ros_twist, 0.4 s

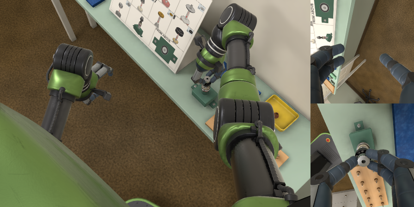R 576 25 1000, 0 0 -100, 86 -52 0, 13, tips 0 -15 144, 12 14 146, -12 15 146. L 393 299 1046, 57 7 -82, -82 10 -56, 60, tips 0 39 146, 12 -38 146, -12 -38 146. Base. Camera 71 -118 1867, 36 26 -89, 48 -88 -6

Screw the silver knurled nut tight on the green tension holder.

right_twist: {linear: {x: 0.004, y: 0.001, z: -0.001}, angular: {x: -0.01, y: -0.02, z: -0.67}}
right_gripper: {position: 0.000}
right_thumb: {thumb_x: 0.000, thumb_y: 0.009, thumb_z: -0.003}
right_index: {index_x: 0.000, index_y: -0.009, index_z: -0.003}
right_middle: {middle_x: 0.000, middle_y: -0.010, middle_z: -0.003}
left_twist: {linear: {x: 0.000, y: 0.000, z: 0.000}, angular: {x: 0.00, y: 0.00, z: 0.00}}
left_gripper: {position: 0.060}
left_thumb: {thumb_x: 0.000, thumb_y: 0.000, thumb_z: 0.000}
left_index: {index_x: 0.000, index_y: 0.000, index_z: 0.000}
left_middle: {middle_x: 0.000, middle_y: 0.000, middle_z: 0.000}
cmd_vel: {linear: {x: 0.000, y: 0.000}, angular: {z: 0.000}}
